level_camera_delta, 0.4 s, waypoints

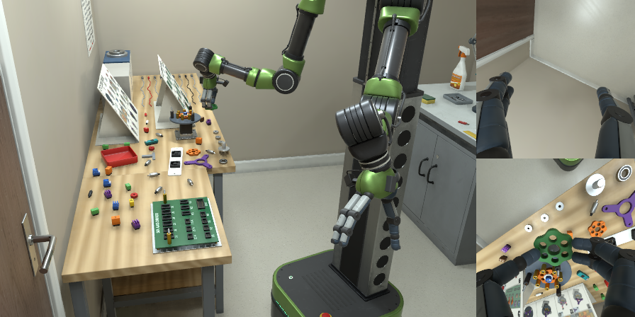R -115 684 1948, 0 100 1, -27 1 -96, 42, tips 0 -30 129, 12 30 131, -12 30 131. L 263 546 763, -15 88 -45, 87 33 35, 126, tips 0 75 145, 12 -74 147, -12 -74 147. Base. Camera 1654, 0 43 90, 100 -1 0

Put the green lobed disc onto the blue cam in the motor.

R387499561503503499485t500506498i500495498m500495498 L500500500500500500500 B500500500
